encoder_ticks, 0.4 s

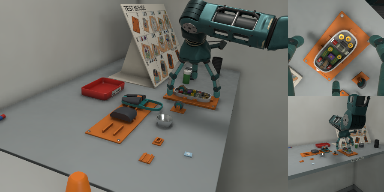R joints 49 9 86 -49 -83 -110, 236 -347 49, -18 -10 -98, 48 86 -17, 141, tips 0 -77 153, 69 40 153, -69 40 153. Torso joints 813. Base. Camera 633 317 307, -31 -87 -38, -95 30 8
2601,2150,3023,1489,1104,792,141,0,-77,153,69,40,153,-69,40,153,813,0,0,2048

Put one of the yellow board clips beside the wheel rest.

2603,2155,3008,1490,1111,798,112,0,-66,153,54,31,153,-53,31,153,813,0,0,2048
